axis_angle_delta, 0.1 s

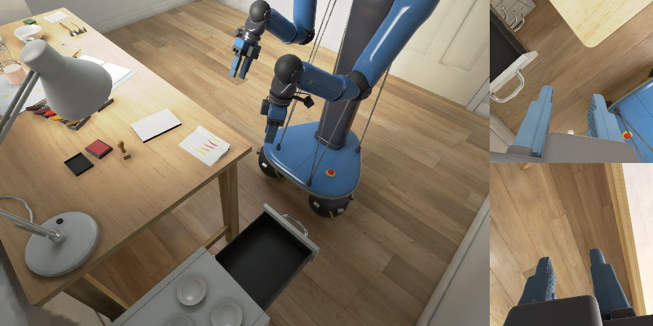R 393 -221 315, 49 -1 -87, 86 -13 49, 38. L 535 73 296, 17 -5 -98, -76 -64 -10, 37. Camera 1037 473 924, -45 -46 -77, -71 70 0

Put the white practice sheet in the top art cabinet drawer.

right position: -0.4 -0.3 -0.1; rotation: 0.01 -0.56 -0.83 0.5
left position: 2.4 -3.8 0.2; rotation: 0.19 0.28 -0.94 8.5
